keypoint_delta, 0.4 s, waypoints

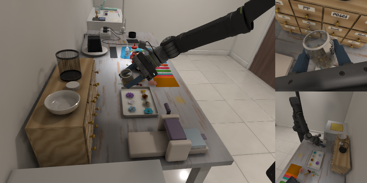R -20 378 619, -77 58 -27, -49 -26 83, 53. Camera 579, 4 57 82, 100 -8 0

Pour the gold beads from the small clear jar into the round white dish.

R430450434503518528511515506
